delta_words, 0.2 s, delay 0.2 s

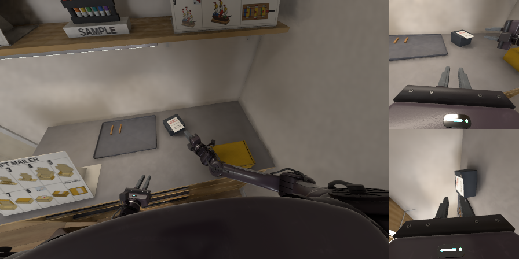R -46 658 430, -55 21 81, 12 98 -18, 26. L -242 668 177, 10 38 92, 99 0 -11, 21. Base. Head -9 54. Camera 1589, 0 81 58, 100 0 0

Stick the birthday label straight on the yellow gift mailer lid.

R down 35 L left 1 down 35 near 1 tipaway 0 B500500500
